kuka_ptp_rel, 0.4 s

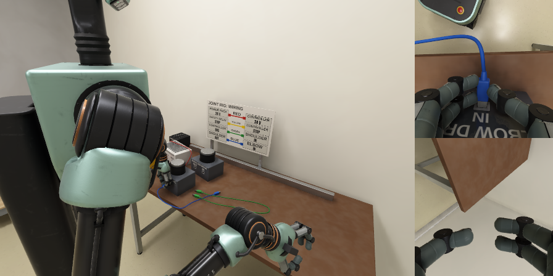R joints -23 17 130 -4 -57 5, 470 -311 236, 78 -14 -61, 62 24 75, 23, tips 0 -20 129, 12 19 131, -12 20 131. L joints -31 45 110 42 -71 -55, 277 394 59, 3 -6 -100, -36 93 -7, 9, tips 0 12 144, 12 -14 146, -12 -14 146. Torso joints 885. Base. Camera 58 -528 717, 42 82 -38, 89 -45 2

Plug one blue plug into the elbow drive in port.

R: GRIP(22.9)
L: PTP_REL {A1 0.97, A2 -0.24, A3 -0.67, A4 0.18, A5 -0.51, A6 -0.55}
L: GRIP(0.0)
